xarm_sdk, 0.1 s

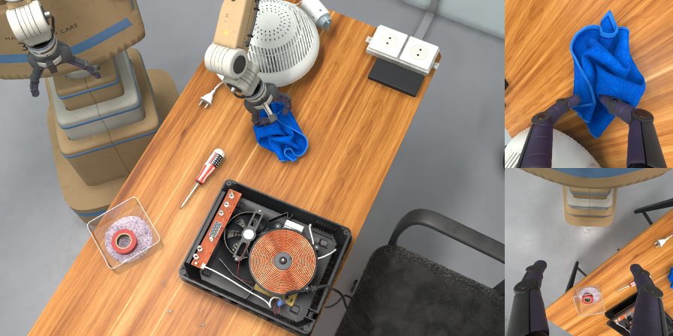R 284 5 261, 0 0 -100, 0 100 0, 126, tips 0 -74 146, 0 74 147. L 417 480 47, 7 36 -93, 20 -92 -34, 30, tips 0 26 146, 0 -20 146. Camera 1157 239 1488, -39 8 -92, 30 95 -4
right.set_servo_cartesian([283.9, 4.9, 261.4, -179.8, -0.1, 180.0])
right.set_gripper_position(850)
right.move_thumb(0.0, -74.4, 146.1)
right.move_index(0.0, 73.6, 146.7)
left.set_servo_cartesian([417.1, 480.0, 46.6, -160.0, -7.6, 9.4])
left.set_gripper_position(199)
left.move_thumb(0.0, 25.8, 146.0)
left.move_index(0.0, -20.4, 146.1)

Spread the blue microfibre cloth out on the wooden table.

right.set_servo_cartesian([284.2, 4.9, 261.3, -179.9, -0.1, 180.0])
left.set_servo_cartesian([417.4, 480.0, 46.7, -160.1, -7.7, 9.4])
left.set_gripper_position(172)
left.move_thumb(0.0, 20.1, 146.2)
left.move_index(0.0, -19.4, 146.3)
